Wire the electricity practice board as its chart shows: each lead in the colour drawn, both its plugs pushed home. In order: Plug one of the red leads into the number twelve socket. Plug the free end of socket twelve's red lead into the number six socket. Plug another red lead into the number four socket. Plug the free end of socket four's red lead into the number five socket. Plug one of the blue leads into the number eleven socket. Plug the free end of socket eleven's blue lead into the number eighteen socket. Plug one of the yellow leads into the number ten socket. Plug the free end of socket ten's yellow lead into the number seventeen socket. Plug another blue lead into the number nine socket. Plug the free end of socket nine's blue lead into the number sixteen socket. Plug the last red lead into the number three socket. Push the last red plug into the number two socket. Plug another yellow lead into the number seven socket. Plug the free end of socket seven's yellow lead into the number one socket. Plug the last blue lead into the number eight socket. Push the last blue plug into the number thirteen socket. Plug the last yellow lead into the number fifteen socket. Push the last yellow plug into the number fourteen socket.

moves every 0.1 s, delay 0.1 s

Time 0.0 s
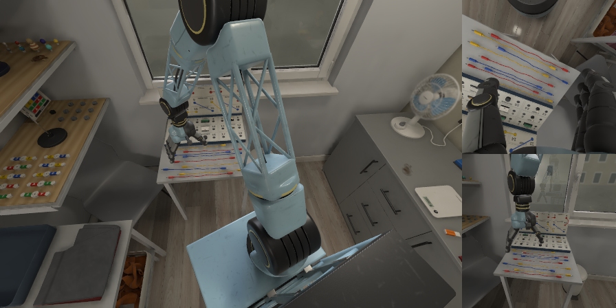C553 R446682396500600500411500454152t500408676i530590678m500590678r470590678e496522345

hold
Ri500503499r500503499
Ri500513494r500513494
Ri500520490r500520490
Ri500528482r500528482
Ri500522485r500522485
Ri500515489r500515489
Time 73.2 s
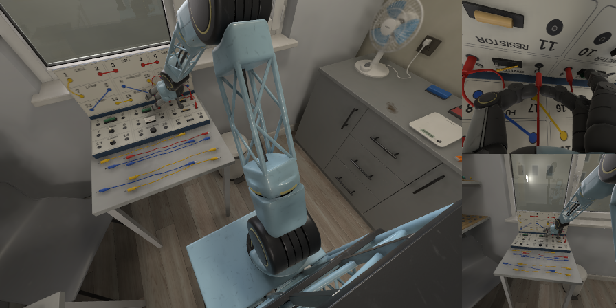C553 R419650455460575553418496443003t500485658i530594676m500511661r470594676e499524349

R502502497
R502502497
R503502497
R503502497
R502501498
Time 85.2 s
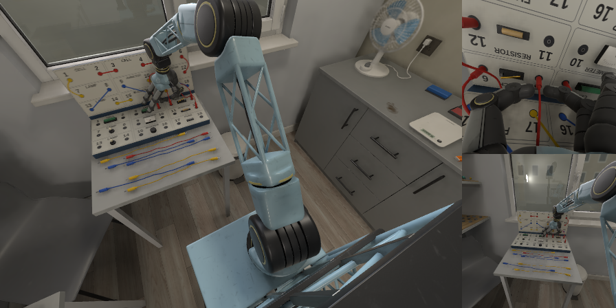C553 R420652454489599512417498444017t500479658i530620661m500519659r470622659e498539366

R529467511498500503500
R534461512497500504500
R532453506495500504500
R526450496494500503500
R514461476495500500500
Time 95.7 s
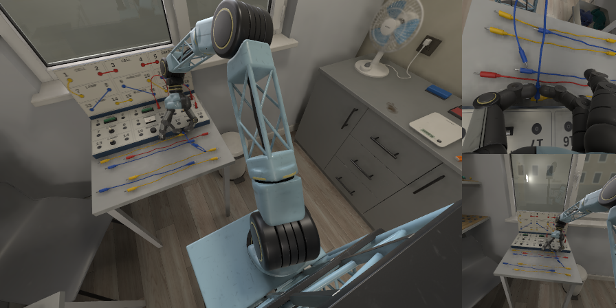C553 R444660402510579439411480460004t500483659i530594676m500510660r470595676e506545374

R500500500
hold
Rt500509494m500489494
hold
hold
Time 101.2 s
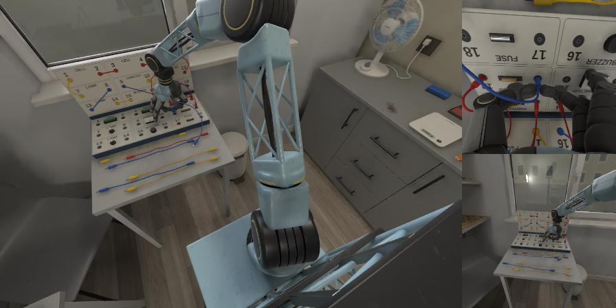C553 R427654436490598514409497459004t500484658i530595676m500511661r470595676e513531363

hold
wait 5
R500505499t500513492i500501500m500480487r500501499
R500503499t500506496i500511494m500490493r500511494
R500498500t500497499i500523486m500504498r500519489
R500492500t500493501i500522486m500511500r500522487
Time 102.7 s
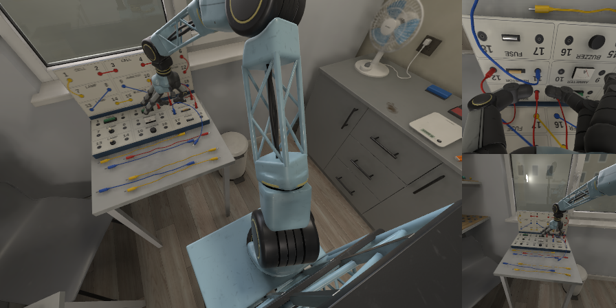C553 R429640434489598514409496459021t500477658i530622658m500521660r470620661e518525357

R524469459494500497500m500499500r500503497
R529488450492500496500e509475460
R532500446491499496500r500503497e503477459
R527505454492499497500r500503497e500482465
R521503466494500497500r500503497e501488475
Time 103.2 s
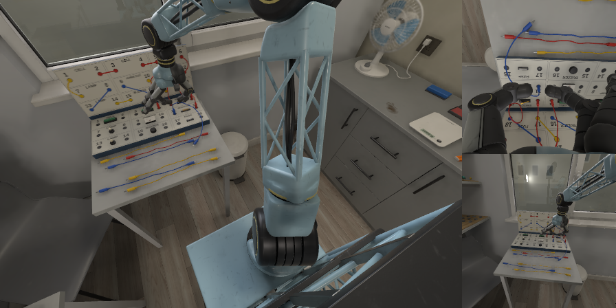C553 R444627410493600502409495458021t500476658i530624657m500521660r470618663e524510333

R512502481496500498500r500503497e501494489
Rr500504496e500499498
hold
Rr500506495
hold
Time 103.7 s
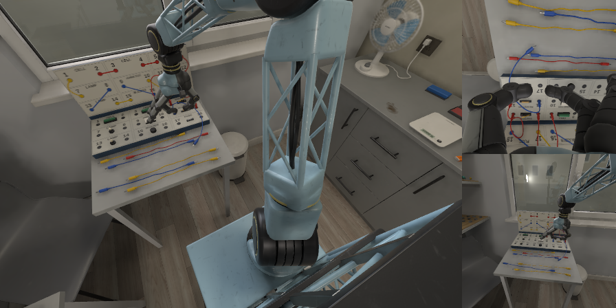C553 R448628403495600498409495459021t500476658i530624657m500521660r470615665e524508330

hold
Rr500505496
Rr500505496
R501501500t500502500m500499500r500506494
R503507497499503501500t500502499i500499501m500497499r500504496
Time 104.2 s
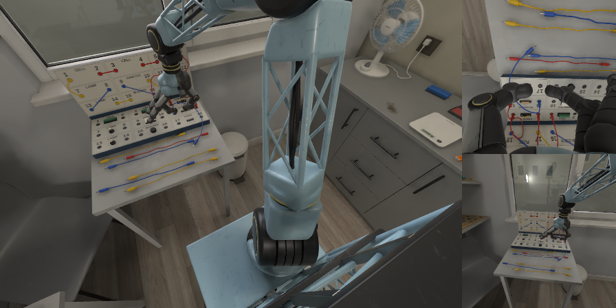C553 R448628403495600498409495459021t500476658i530624657m500521660r470620661e524508330

R505516494499507501500t500501500i500501500m500499500r500503497
R510529489499512502500r500505496
R513540484499517503500
R517546482500520503500
R517546483500520503500r500501499
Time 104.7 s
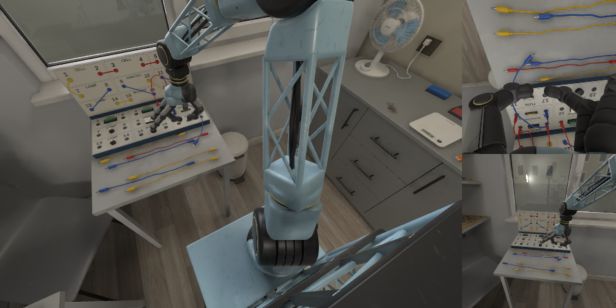C553 R452640398492600497403492475018t500478658i530625656m500519660r470623658e525508330

R513536486500515503500
R509523491500510502500
R504511496500505501500
hold
hold
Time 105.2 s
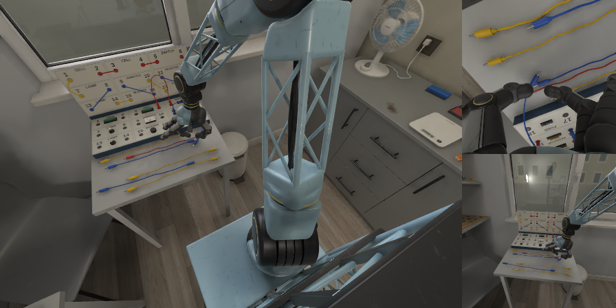C553 R458656392488599499401488500018t500478658i530625657m500519660r470625657e524509331

hold
R500500500
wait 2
R501507501
R501515502
R501521502
R501522501
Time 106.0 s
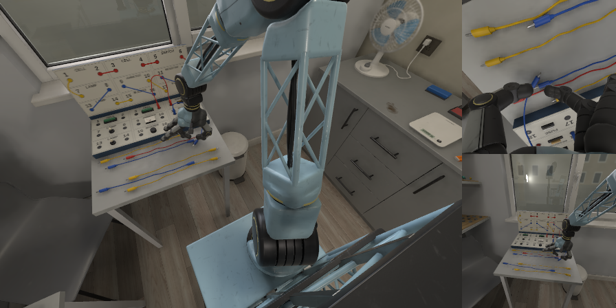C553 R458660392488599499401488500018t500478658i530625657m500519660r470625657e524510334

R501517500
R500511500
hold
R501502500
hold
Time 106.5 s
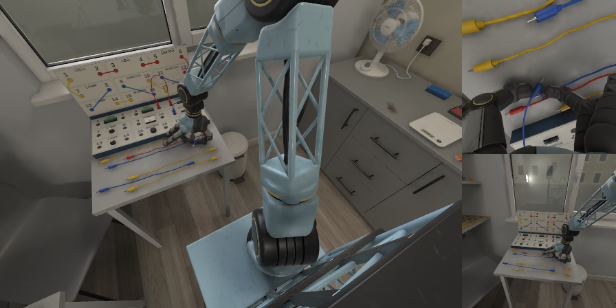C553 R458667393488599499401488499018t500478658i530625657m500519659r470625657e522513339

Rm500501501
hold
hold
hold
Rt500504500m500496500
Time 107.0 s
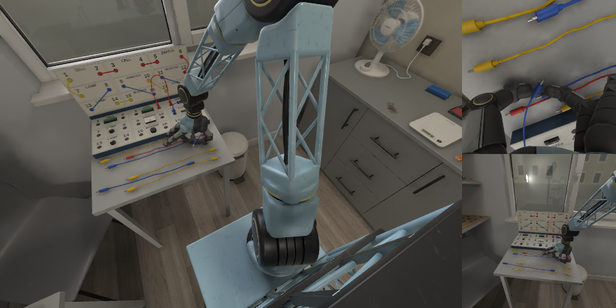C553 R458667393488599499401488500019t500478658i530625657m500520660r470625657e522513339

Rt500505500m500495500
Rt500505500m500495500
Rt500504500m500495500
Rt500504500m500495500
Rm500494500
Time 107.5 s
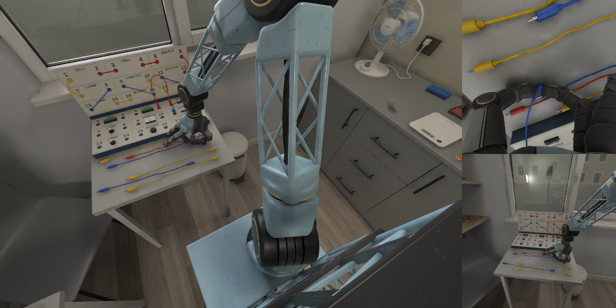C553 R458667393488599499401488500009t500482658i530625657m500515660r470625657e522513339

Rt500499499m500499499
Rt500501498i500499501m500497497r500499501
Rt500503497i500495504m500494496r500495504
Rt500504497i500492506m500493496r500493506
Ri500493506r500493506
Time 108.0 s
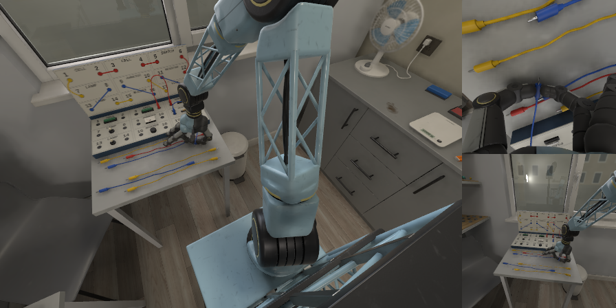C553 R458667393488599499401488500005t500483658i530624658m500511659r470623658e522513339

Rt500505498i500492506m500493497r500492506
R501500498i500492506r500492506
R503498494i500492506r500492506
R505498488i500492505r500492505
R508499481i500492505r500492505
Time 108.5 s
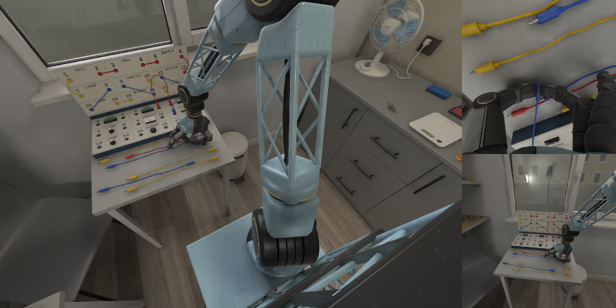C553 R459667391488599499401488500004t500484658i530612667m500511660r470612667e523512338

R508501480i500492505r500495503
R506501485i500492505r500494503
R504502492
hold
Ri500499500r500495502
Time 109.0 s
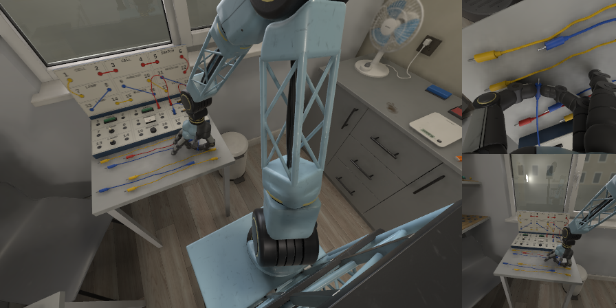C553 R462667384488599500401488500004t500484658i530601674m500512660r470602673e524510333

hold
Rr500495502
Ri500498501
hold
Rt500503499i500498501m500495498
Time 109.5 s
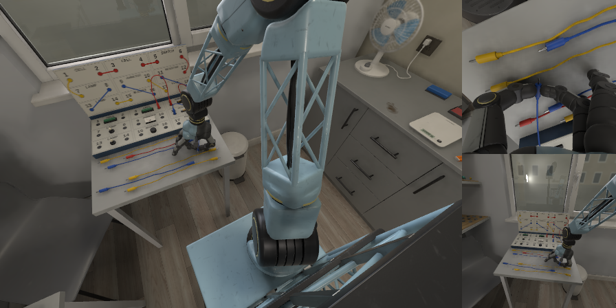C553 R463667383488599499401488500004t500484658i530599675m500512660r470596676e524510333

R500500500t500501500i500501499m500499500r500501500
Rt500499500m500501500
hold
Rt500498500m500502500
Rt500498500m500502500
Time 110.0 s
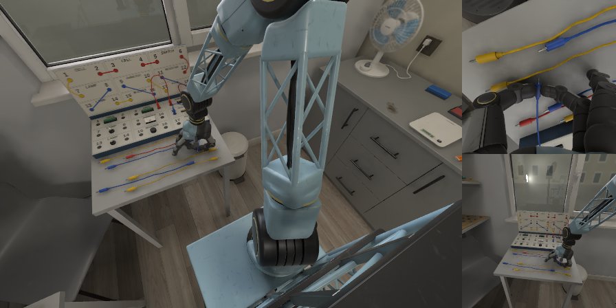C553 R463667383488599499401488500005t500484658i530599674m500512660r470597676e524510333

Rt500495500m500505500
Rt500495500i500512494m500507500r500513493
Ri500519489r500517490
Rt500498500i500518488r500520487
Ri500511492m500501500r500515489
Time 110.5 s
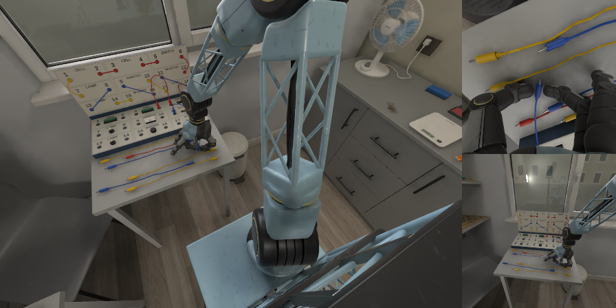C553 R463667383488599499401488500017t500479658i530609669m500519660r470606671e524510333

Ri500509493r500512491
Ri500507494r500508494
R501499500
R501497500i500503497r500501498
R500494501499500500500i500503497
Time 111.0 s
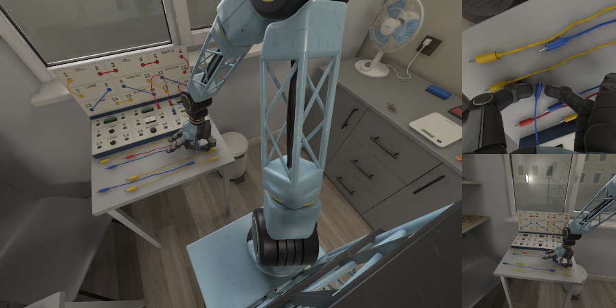C553 R463667383488599499401488500019t500478658i530622659m500520660r470624658e524510333

R500490503494499499500r500501499
R501487507484498499500i500504496r500505496e505510521
R500484510475498499500r500505496e502518535
R499484511471497499500r500503497e502526546
R499486511471497499500
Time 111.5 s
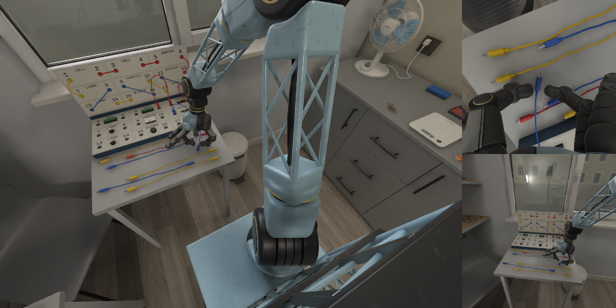C553 R463661386489597479401489500019t500478658i530622660m500520660r470624657e525513339

R500490509477498499500
R499496504488499499500r500503497
hold
hold
hold
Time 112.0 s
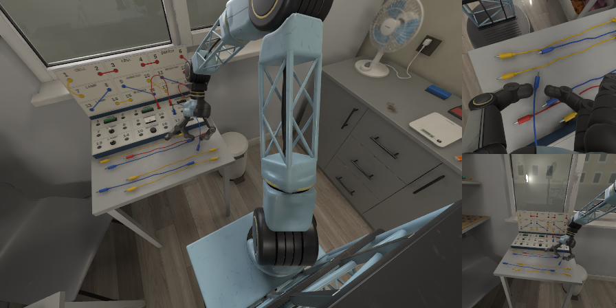C553 R463656388492586450400491500019t500478658i530622660m500520660r470622659e526523355

hold
R501500499500503500500
R501500499500507500500e498496495
R501500499500508500500
R500500499500508500500
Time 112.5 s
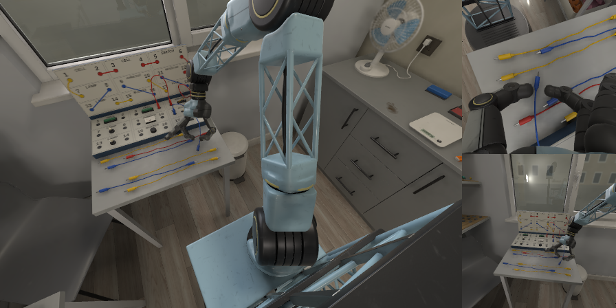C553 R463657388490586450401491504019t500478658i530622660m500520660r470622659e526523354

hold
hold
hold
hold
hold
R500507499
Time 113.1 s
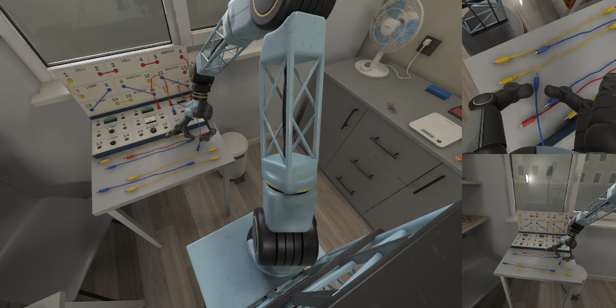C553 R463657388486586451401491511019t500478658i530622660m500520660r470622659e526522353

R500515499
R500521499
R501522499
R501518499500501500500
R500511500
